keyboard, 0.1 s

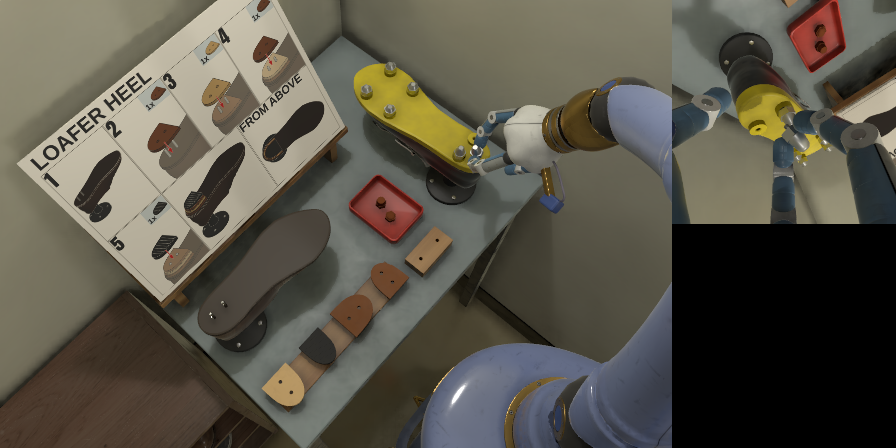R 179 822 463, -46 85 27, -83 -52 19, 42, tips 0 -54 147, 13 9 147, -15 8 147. Base. Camera 1008, -5 92 40, 100 5 0

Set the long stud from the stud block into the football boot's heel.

> d2 w6 e1 j3 x15
